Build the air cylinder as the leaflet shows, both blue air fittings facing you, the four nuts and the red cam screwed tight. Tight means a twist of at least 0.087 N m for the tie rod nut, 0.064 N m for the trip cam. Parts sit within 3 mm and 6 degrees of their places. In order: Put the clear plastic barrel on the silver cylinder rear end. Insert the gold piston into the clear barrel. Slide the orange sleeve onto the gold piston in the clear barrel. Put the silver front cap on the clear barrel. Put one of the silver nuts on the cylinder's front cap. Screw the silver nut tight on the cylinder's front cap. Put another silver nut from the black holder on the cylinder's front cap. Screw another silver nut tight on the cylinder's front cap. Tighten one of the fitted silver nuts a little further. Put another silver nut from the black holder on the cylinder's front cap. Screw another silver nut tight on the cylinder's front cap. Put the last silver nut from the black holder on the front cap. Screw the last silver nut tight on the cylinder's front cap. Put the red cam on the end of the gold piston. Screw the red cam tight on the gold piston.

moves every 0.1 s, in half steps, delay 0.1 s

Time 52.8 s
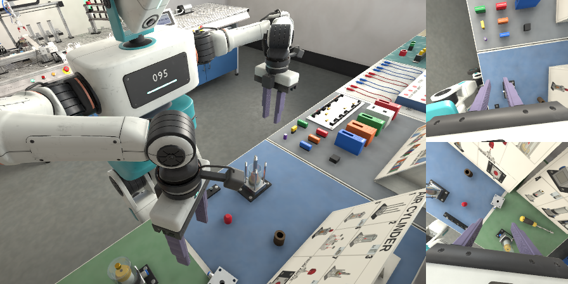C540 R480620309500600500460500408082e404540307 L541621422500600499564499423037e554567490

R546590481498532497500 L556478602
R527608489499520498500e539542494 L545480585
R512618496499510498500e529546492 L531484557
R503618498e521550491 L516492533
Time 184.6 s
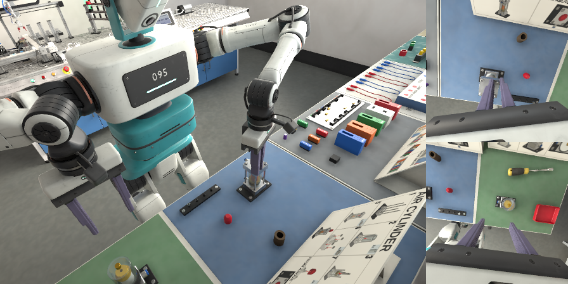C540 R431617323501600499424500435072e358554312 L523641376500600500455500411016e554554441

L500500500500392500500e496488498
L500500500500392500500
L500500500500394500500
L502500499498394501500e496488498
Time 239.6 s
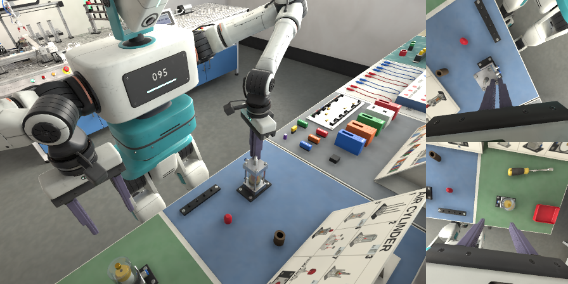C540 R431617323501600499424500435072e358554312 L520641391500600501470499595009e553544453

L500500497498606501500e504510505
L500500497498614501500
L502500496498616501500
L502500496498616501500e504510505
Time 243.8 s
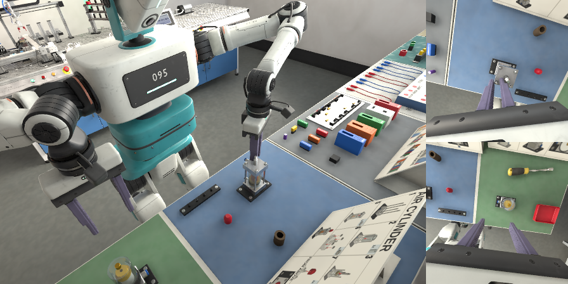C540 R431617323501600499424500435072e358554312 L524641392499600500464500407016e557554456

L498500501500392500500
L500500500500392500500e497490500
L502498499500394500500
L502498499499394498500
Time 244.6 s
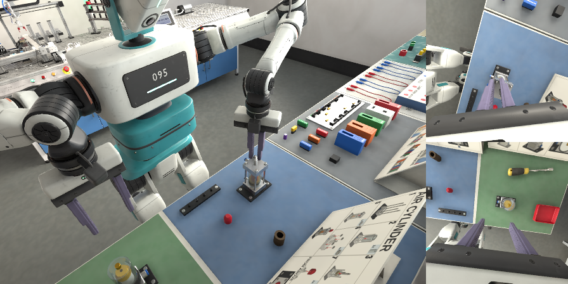C540 R431617323501600499424500435072e358554312 L522641394501600500596499471016e556550455

L501500502500392500500
L500500500500392500500
L500500500500392500500e497486500
L500498500500392500500
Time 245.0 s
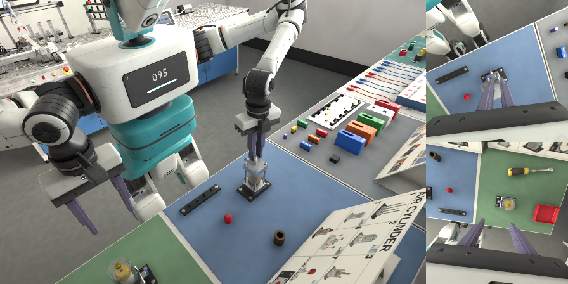C540 R431617323501600499424500435072e358554312 L521641393501600500586499551016e555548454

L500498500500392500500
L500500500500394500500
L500502500500398500500e493486495
L500500500500414500500
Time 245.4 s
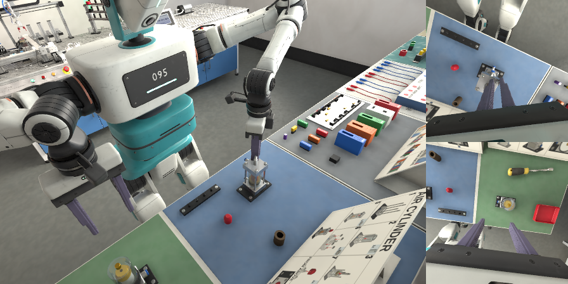C540 R431617323501600499424500435072e358554312 L520641392500600500522500598016e554546454

L499498498502436499500
L500500500502460499500
L500502500500478500500
L498502501500490500500
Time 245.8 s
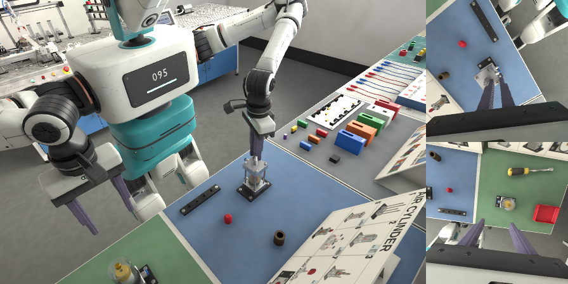C540 R431617323501600499424500435072e358554312 L520641391500600501471499596016e553544453

hold
L500500500500500500500
hold
L500500500500500500484
hold
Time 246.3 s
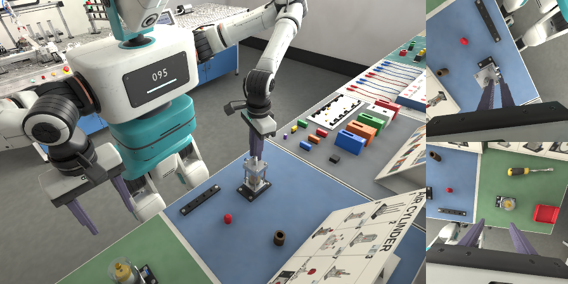C540 R431617323501600499424500435072e358554312 L520641391500600501467499594016e553544453

hold
hold
hold
hold
L500500497500512500500
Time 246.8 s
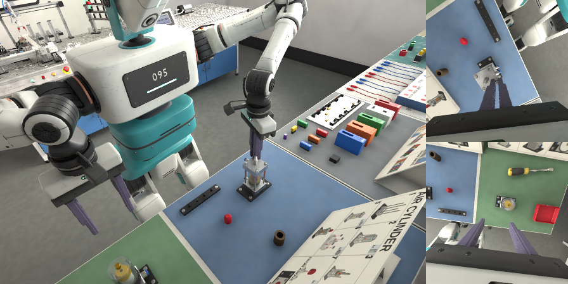C540 R431617323501600499424500435072e358554312 L520641391500600501467499594009e553544453

L500500497500554500500
L500500497498594501500e504508505
L500500497498612501500
L502498496498616501500
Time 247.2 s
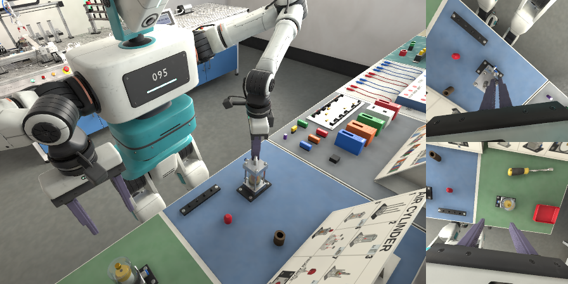C540 R431617323501600499424500435072e358554312 L520641392500600501504499600009e554545453

L502498496497616500500
L500498497497614500500e502510503
L500498497499614498500
L500498497500616500500
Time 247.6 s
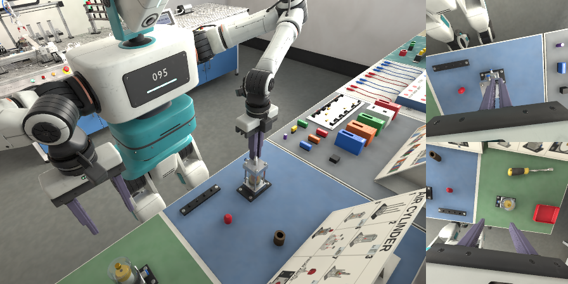C540 R431617323501600499424500435072e358554312 L520641394501600500585499552009e555548454

L500498497498616501500e502508506
L499498496498614501500
L502498496498614501500
L502498496498614501500
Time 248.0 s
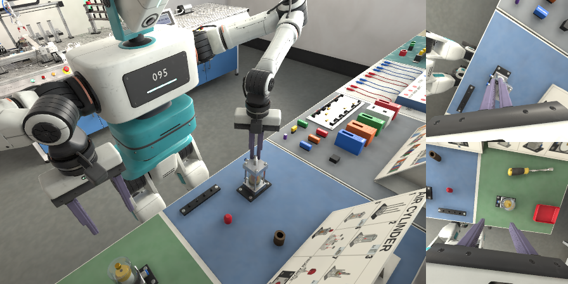C540 R431617323501600499424500435072e358554312 L522641394501600500595500468009e556550455

L500498497498614501500e501508502
L500498497497616500500
L500498497497616500500
L500498497500608500500e502504499
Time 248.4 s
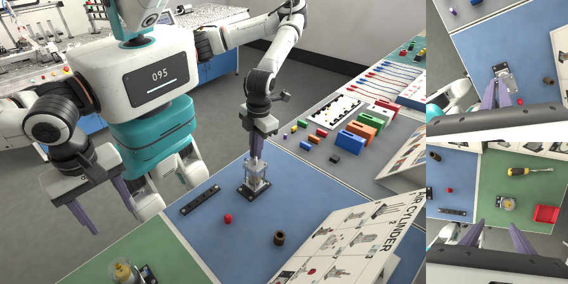C540 R431617323501600499424500435072e358554312 L524641393500600499536500407009e556552456

L498498497500584500500
L498498497500560500500
L499498498498552501500
L499498498498550501500
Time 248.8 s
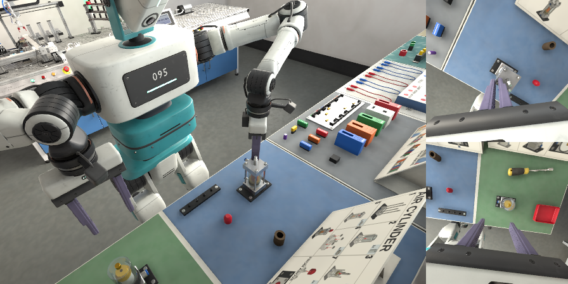C540 R431617323501600499424500435072e358554312 L524641392500600500478500403009e557554455

L499498498498548501500
L499496498500546500500e499496498
L500500500500488500500
hold
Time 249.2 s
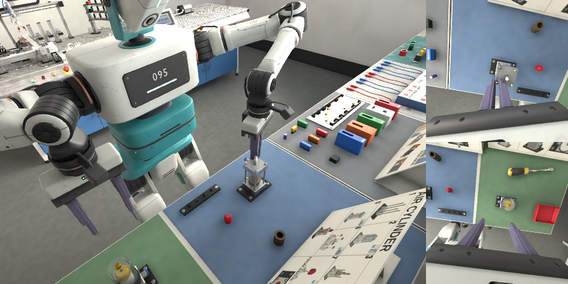C540 R431617323501600499424500435072e358554312 L524641392499600501449500414010e557554456

hold
hold
hold
L500500500500518500500
L500500500500538500500
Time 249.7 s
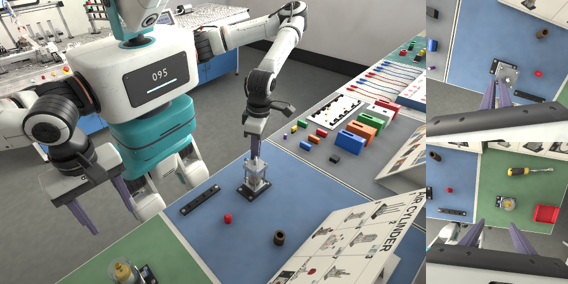C540 R431617323501600499424500435072e358554312 L524641392499600500458500409009e557554456

L500500500500544500500
L500500500500542500500
L500500500500536500500
L500500500500528500500
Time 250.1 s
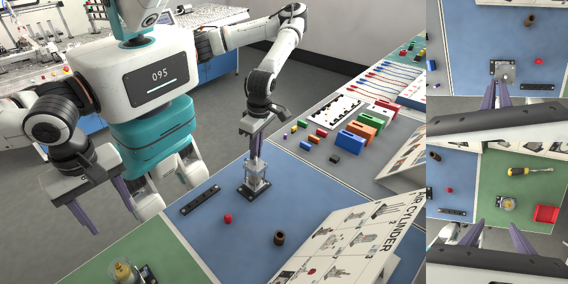C540 R431617323501600499424500435072e358554312 L524641391499600501432500426010e557555456

L500500500500516500500
hold
hold
L500500500500502500536
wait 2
